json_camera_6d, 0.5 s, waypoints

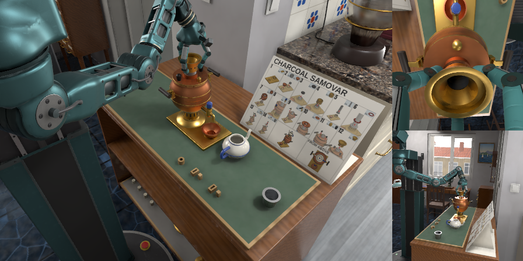R -22 -234 1015, -4 75 66, -99 7 -14, 49, tips 0 -34 152, 29 17 152, -27 16 152. Base. Camera 778, 0 -74 -67
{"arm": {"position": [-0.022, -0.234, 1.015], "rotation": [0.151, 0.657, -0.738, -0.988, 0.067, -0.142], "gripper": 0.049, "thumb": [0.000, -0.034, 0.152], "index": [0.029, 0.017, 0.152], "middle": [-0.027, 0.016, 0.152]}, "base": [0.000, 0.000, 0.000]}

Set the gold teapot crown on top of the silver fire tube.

{"arm": {"position": [-0.021, -0.230, 1.018], "rotation": [0.147, 0.660, -0.736, -0.988, 0.059, -0.144], "gripper": 0.035, "thumb": [0.000, -0.034, 0.151], "index": [0.029, 0.017, 0.152], "middle": [-0.026, 0.015, 0.152]}, "base": [0.000, 0.000, 0.000]}
